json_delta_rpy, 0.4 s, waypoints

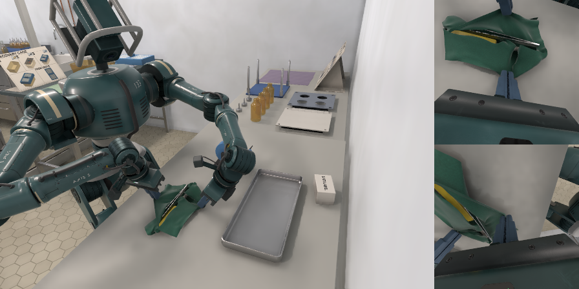R 341 -97 911, -9 38 -92, -97 -26 -1, 2. L 474 -30 900, -55 -15 -82, -26 96 0, 2. Base. Camera 933 -485 1440, -57 67 -48, 77 63 -5

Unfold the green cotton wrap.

{"right": {"position": {"x": -1.9, "y": -0.6, "z": -0.3}, "rotation": {"roll": -0.3, "pitch": 0.6, "yaw": 0.2}, "grip": 0.03}, "left": {"position": {"x": -3.1, "y": -0.7, "z": -1.2}, "rotation": {"roll": 0.3, "pitch": -0.6, "yaw": 0.2}, "grip": 0.03}}
